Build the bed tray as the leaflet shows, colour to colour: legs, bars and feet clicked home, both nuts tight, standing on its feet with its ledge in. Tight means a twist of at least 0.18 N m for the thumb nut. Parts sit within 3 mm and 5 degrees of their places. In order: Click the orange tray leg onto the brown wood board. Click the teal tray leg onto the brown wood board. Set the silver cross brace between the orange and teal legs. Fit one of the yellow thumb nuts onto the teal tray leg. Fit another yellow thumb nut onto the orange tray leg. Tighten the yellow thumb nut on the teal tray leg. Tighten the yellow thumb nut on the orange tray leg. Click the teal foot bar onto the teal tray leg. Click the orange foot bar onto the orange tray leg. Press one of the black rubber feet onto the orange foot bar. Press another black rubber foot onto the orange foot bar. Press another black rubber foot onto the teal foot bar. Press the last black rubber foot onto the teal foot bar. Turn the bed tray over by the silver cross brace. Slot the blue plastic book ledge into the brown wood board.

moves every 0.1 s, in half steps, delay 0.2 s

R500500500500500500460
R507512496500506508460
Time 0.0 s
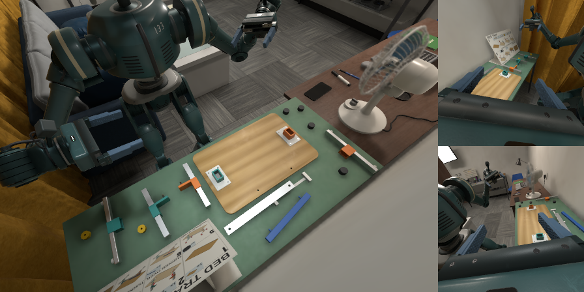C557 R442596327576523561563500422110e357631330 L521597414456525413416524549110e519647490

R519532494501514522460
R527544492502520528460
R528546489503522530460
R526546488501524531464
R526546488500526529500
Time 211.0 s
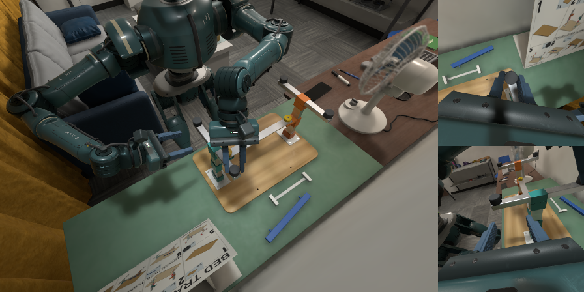C557 R470626336578537550554501416062e364599349 L506619307502588452400500496027e539584399

R476462485 L498498502500500502524
R453426472 L498500502
R441414466
R447420467 L502498500
R462440476 L501478506
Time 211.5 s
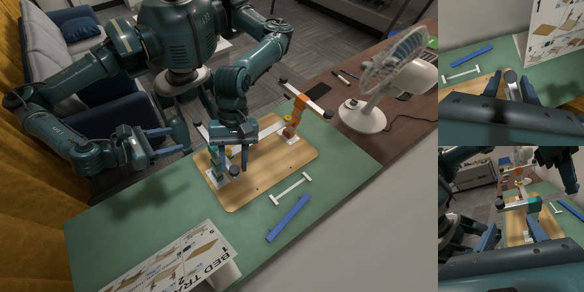C557 R461613331578537550554501416062e361596351 L505619307501588452400499496050e539584399

R479466488 L499454515
R491486496 L498444519
L500446518
L500468510
hold
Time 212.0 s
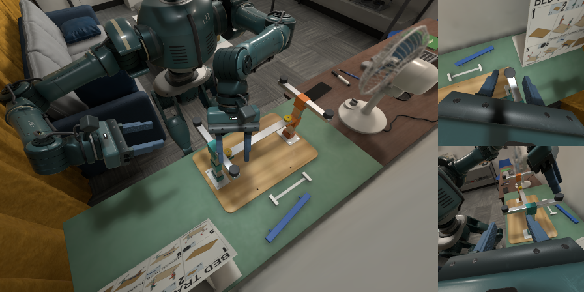C557 R456604327578537550554501416062e360595352 L506608310501588452400499496051e540578400

L500500500
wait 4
L502500500
hold
hold
hold
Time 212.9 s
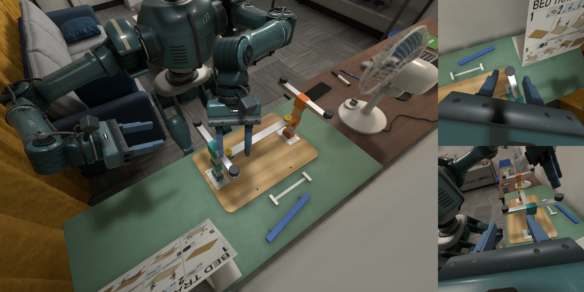C557 R456604327578537550554501416062e360595352 L506606311501588452400499496051e540577400

B499499504
B496496516
B492491532
B487486547
B484483559
L498500500 B483481565
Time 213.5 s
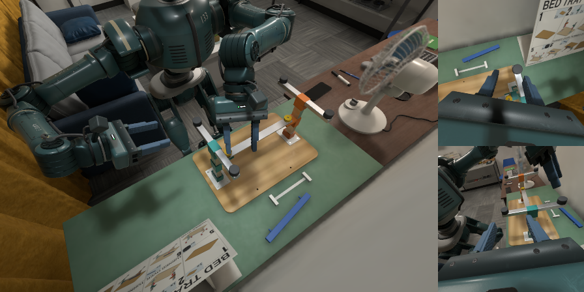C557 R462604328573537557561501421062e364595344 L513606316505588452401499487051e540577409

B482480567
B483482563
B485484557
B488488544
B492492529
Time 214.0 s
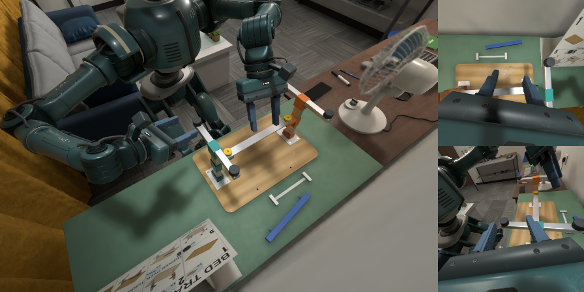C557 R477604335558537573578501438062e379595327 L529606335516588455407499464051e533577431

B497496513
hold
hold
hold
hold
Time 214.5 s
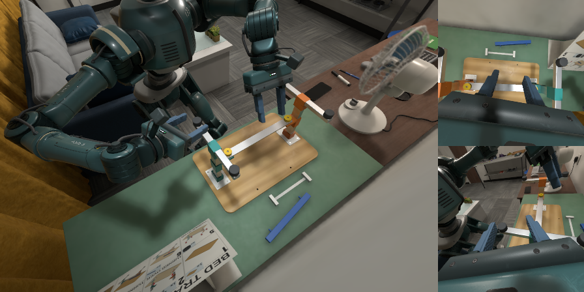C557 R480604337554537576581501442062e382595324 L533606340519588456409499459051e531577436

hold
R497500470500500500472 L505486542492492502483
R493500442 L511472584482482504500
R495500452 L518476605480480504500
R496500474 L518486605483482506500
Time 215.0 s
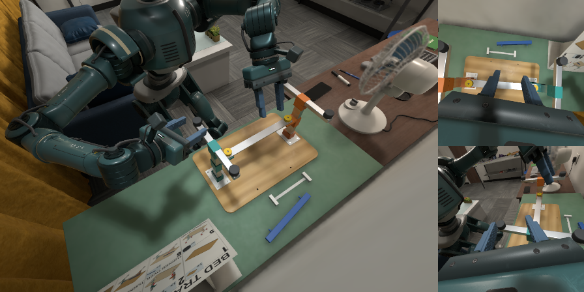C557 R479604329554537576581501442046e384595323 L534602351522584450413494451034e539577445

R497500488 L518492605483484506500
L522496604483484506500
L522498608483484508500
L522500606483484508500
L524502605483484508500
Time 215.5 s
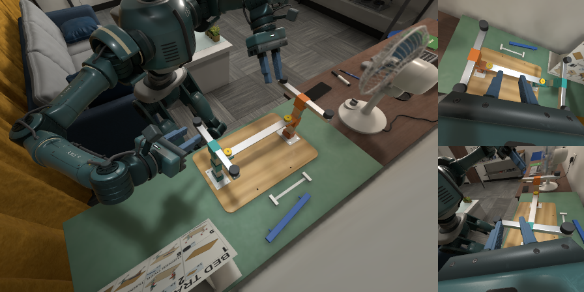C557 R479604327554537576582500442034e385595322 L539601377526577441421482441034e552581475

L525506603483486508500
L525508603483486508500
L526510605483486508500
L526512605481486508500
L525514601481486508500
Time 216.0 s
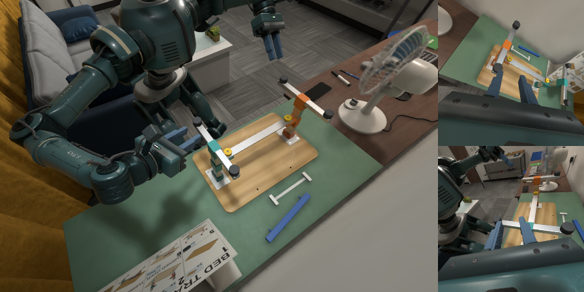C557 R479604327554537576581501442034e385595322 L546602406530568433432467435034e552590509

L527516601482486510500
L529520600482488510500
L530524598479488509500
L530528598480488511500
L532534595480488511500e366472594
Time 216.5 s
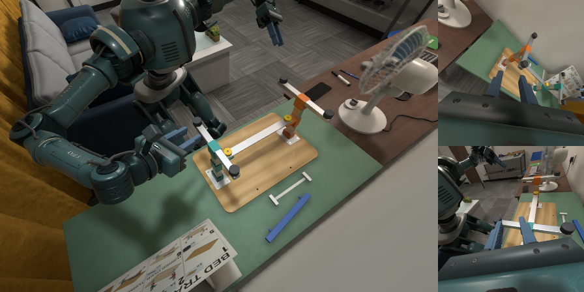C557 R479604327554537576581501442034e385595322 L553607433534557425443449435034e529593547

L533538593478488511500e374478568
L536544586478488511500
L539554581478488511500
L540568569478488511500
L541576552480490511500
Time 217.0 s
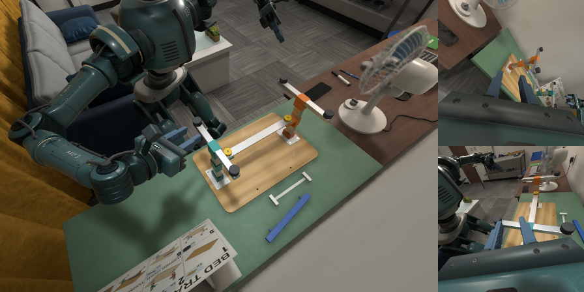C557 R479604327554537576581500442034e385595322 L562619458537545419457431442034e499588564

L537588527484494510500
L531594499485494507500
L511584467485494507500
L489564441487496507500
L464534422488494509500
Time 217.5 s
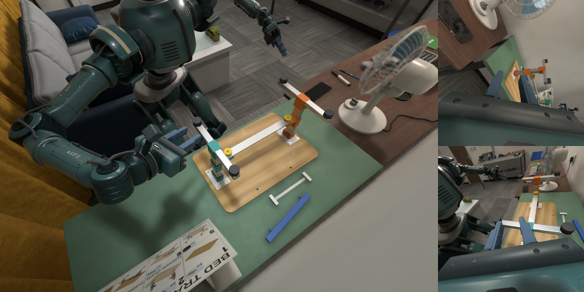C557 R479604327554537576581501442034e385595322 L570641462540534415467418452034e500602563

L448508417488494509500
L452498431489494507500
L464494451491496506500
L468494458491498506500
L470494458491498504500
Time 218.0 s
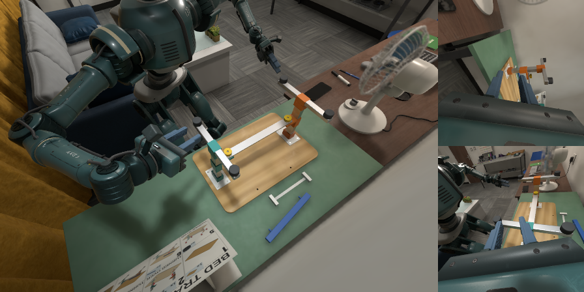C557 R479604327554537576581500442034e385595322 L560645443543527414475412460034e515602557

L463494445489496505500e579466443
L448492426485496507500
L441490413485494507500
L438488409483494508500
L437490412484494510500e560570394
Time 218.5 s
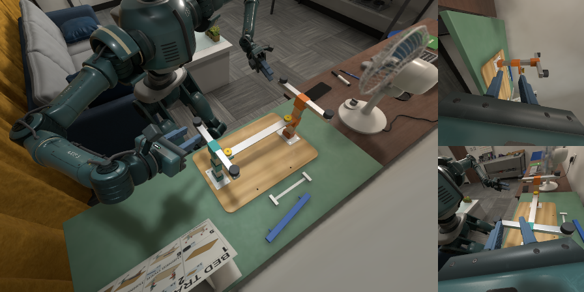C557 R479604327554537576581500442034e385595322 L548642426545519413481406470034e539592536

L439490413484492510500e541592398
L439490413483492508500e536576369
L438488409483494508500e524558355
L439490411483494508500e507556361
R500500500 L439488411483494508500e490558365
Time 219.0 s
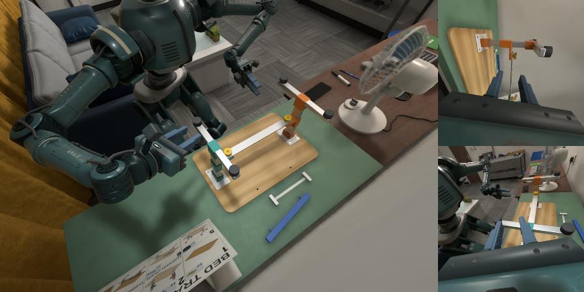C557 R479604327554537576581501442034e385595322 L531640401549510413491402484034e552609501

L439490413483494508500e477554372
L439490413483494508500e464550379
L452492433487496507500e466536411
L470494460493498504500
L488498482497498503500
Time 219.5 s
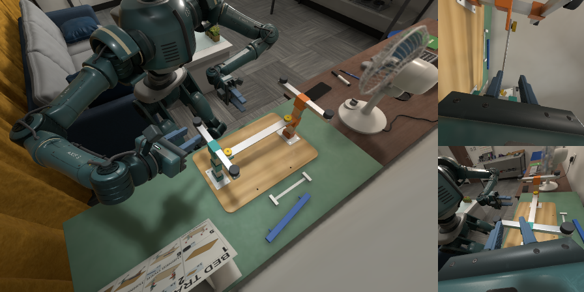C557 R479604326554537576581501442034e386595322 L515637377554501416500400499034e546623468

L497498495498500500500
hold
hold
hold
L516512472
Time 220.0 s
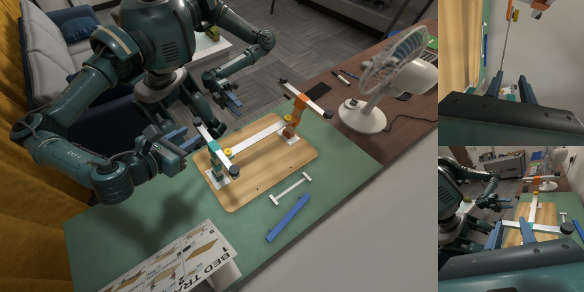C557 R479604327554537576581500442034e386595322 L514637376555500416500400500034e544624466

L534524443500502500500
L540528431e496492480
L538526434e494492475
L536518441e493494477
L533510445e493494479
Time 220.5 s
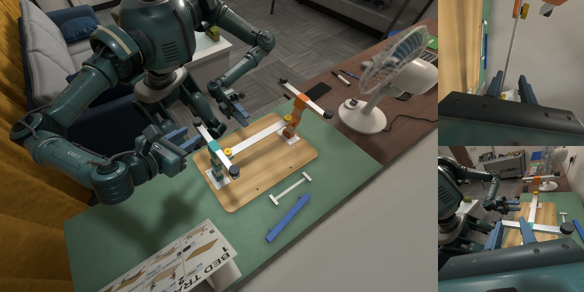C557 R479604327554537576581500442034e385595322 L522642363554500416500400500034e543624461

L532504450
L527502455502502500500
L524500462
L518500471
L509500486
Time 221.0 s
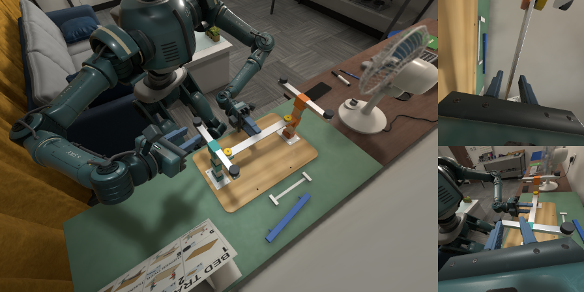C557 R479604327554537576581501442034e385595322 L530644350553500415500400500034e541622456

hold
hold
L500500500500500500466
hold
hold
hold
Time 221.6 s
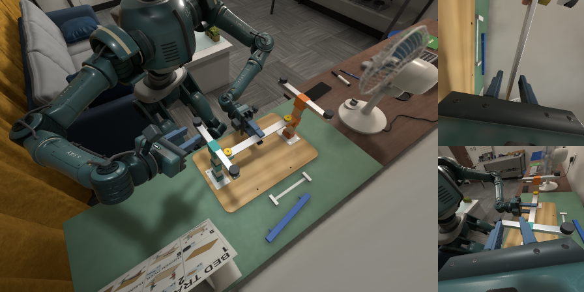C557 R479604327554537576581500442034e385595322 L532644348553500415500400500025e541622455

hold
hold
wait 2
L500494500
L498482502
L500448508500504500500e519466510
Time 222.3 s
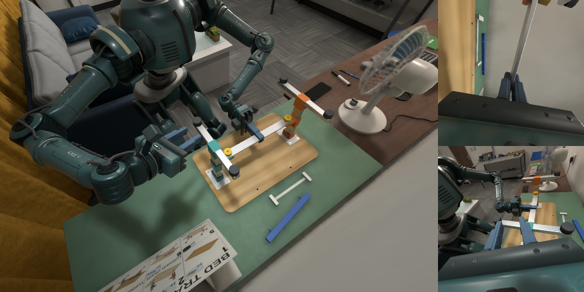C557 R479604327554537576581500442034e385595322 L532644348553501415500400499005e541622455

L502410518498510498500e534442525
L504392528495520497500
L504398536495528497500
L507412541497532497500
R503500503502500502500 L505424542498532498500
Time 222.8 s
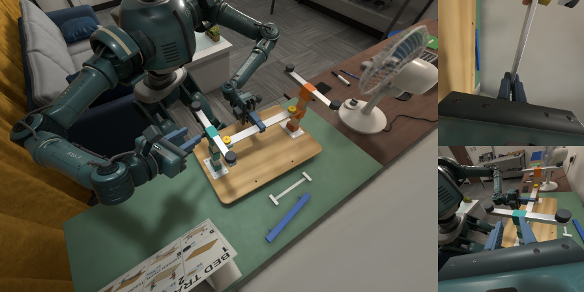C557 R479604326554537576581501442034e386596322 L532629353542502409501400498005e550609466

R521498512510502510500 L506434544496530499500e519456582
R542498521521504520500 L506440546496530499500e513460585
R551496525526504525500 L507448548498532498500e505476585
R551496525526504525500 L507452548498532498500e500488582
R551496525526504525500 L505454550498530498500e495504577
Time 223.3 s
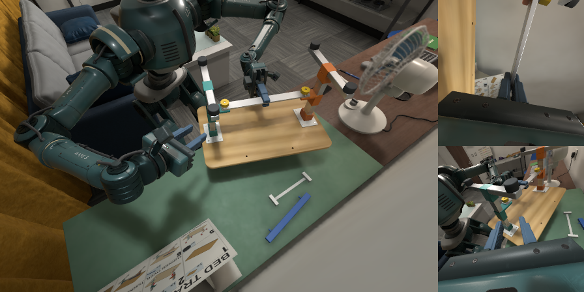C557 R485604329551534579580515442034e393596320 L534612365511501401500400499005e555598490

R551498525526504525500 L505460550498530500500e490520566
R553494525524504525500 L507456550496532501500
R551496525525504527500 L507464550498530498500
R551494525525502527500 L508472535498518498500
R551496525524500525500 L504480520498508500500
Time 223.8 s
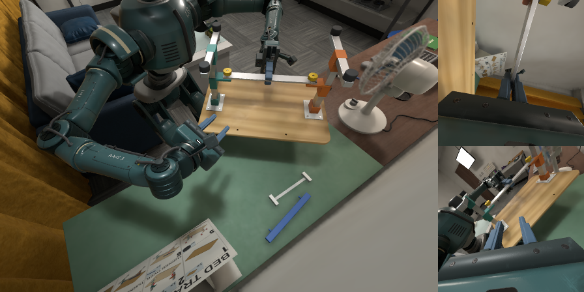C557 R501603337546525585568551448034e407598318 L535602380475501403499400499005e552603508

R550496523525500527500 L499486506497504503500
R550496523523500528500
R551496525523500528500
R551496525523500528500
R550496523523500528500e558492509
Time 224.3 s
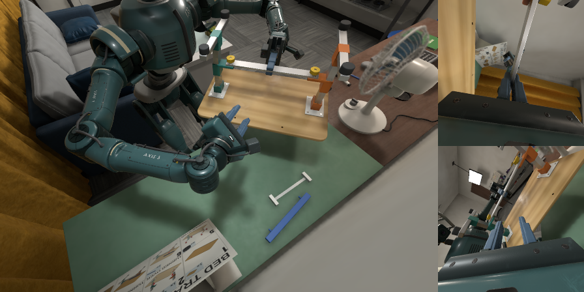C557 R514602342541518590553575461034e423599319 L536601382471501404500400499005e551605510

R548496524521498528500e558494513
R551494525521496528500
R551496525521496530500
R551496525521496530500
R551494525519496530500
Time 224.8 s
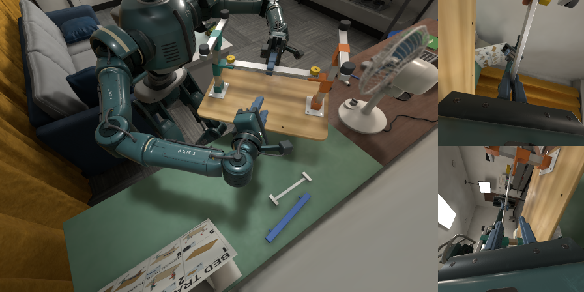C557 R528601349535509593530593480034e440598323 L536600382471501404500400499005e551605510

R551496525519496530500
R546496522519494529500
R533498517513496520500
R519496512507498511500
hold
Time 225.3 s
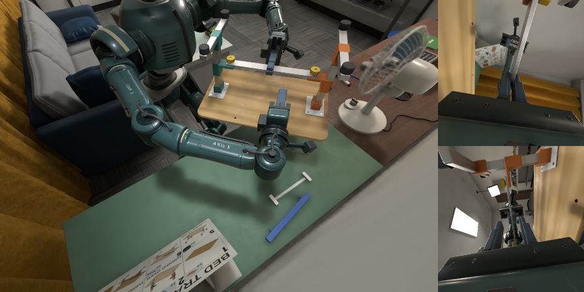C557 R543601355529500596502600499034e458599333 L536601382471501404500400499005e551605510

hold
R500500500
hold
R498500500500500500500
hold
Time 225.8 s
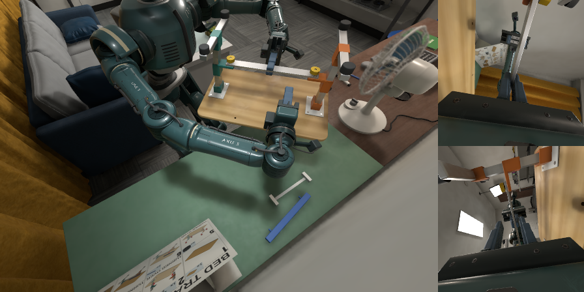C557 R544600356529500596501600500034e460599334 L536601382471501404500400499005e551605510

R498498500
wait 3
L498492500
R498498500 L496490501
hold
hold
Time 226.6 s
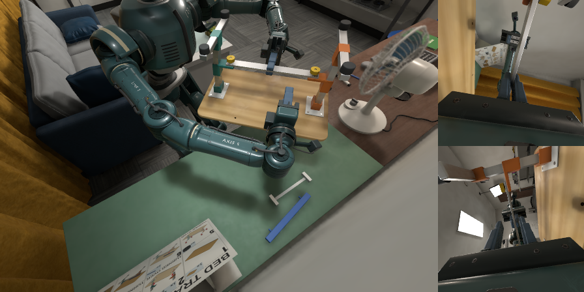C557 R544600356529500596500600500034e460599334 L536600382471501404500400499005e551605510

hold
R511498541
R524496579
R527498590
R525498583500502502500
R521498575e507498505
